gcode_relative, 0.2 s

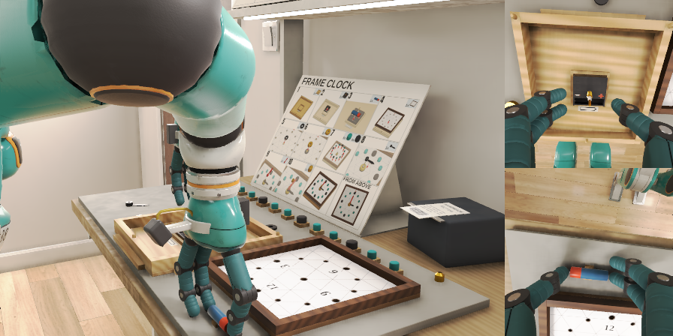R 355 -288 29, 0 0 -100, -18 98 0, 52, tips 0 -35 146, 12 34 147, -12 34 147. L 440 -7 83, -1 0 -100, 0 -100 0, 57, tips 0 38 146, 12 -36 147, -12 -36 147. Base. Camera 121 -825 337, 46 86 -22, 88 -47 -1

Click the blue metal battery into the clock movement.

T1 G91 G1 X0.1 Y-0.2 Z-1.4 A0.0 B0.0 C0.0 S49.5
T1 M100 (thumb) 0.0 -5.6 0.1
T1 M100 (index) 0.0 6.1 -0.3
T1 M100 (middle) 0.0 6.0 -0.3
T2 G91 G1 X-1.4 Y7.7 Z17.7 A-0.1 B-0.1 C5.0 S37.1
T2 M100 (thumb) 0.0 -4.9 0.1
T2 M100 (index) 0.0 4.4 0.1
T2 M100 (middle) 0.0 4.4 0.5
